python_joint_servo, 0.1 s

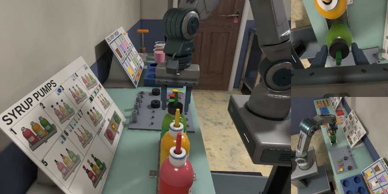R joints 10 20 50 110 -17 57 -37, 438 251 974, 0 0 -100, 99 -11 0, 52. Torso joints 455. Camera 471 777 1265, 9 -89 -45, -100 -10 0
arm.servo_j([0.178, 0.355, 0.872, 1.914, -0.297, 1.003, -0.641])
arm.gripper.move(0.052)
torso.move(0.455)

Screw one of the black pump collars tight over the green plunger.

arm.servo_j([0.281, 0.399, 1.016, 1.921, -0.380, 1.017, -1.122])
